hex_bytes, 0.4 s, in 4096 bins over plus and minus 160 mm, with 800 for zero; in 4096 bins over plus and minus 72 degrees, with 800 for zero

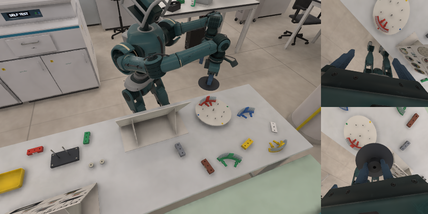R 263 571 681, 0 100 1, -28 1 -96, 34. L 283 579 907, 0 100 0, -60 0 -80, 110. Base. Camera 937, 0 76 65, 100 -1 0

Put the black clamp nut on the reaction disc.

800800800800800800FFF8008008008008008000009EDB0268D
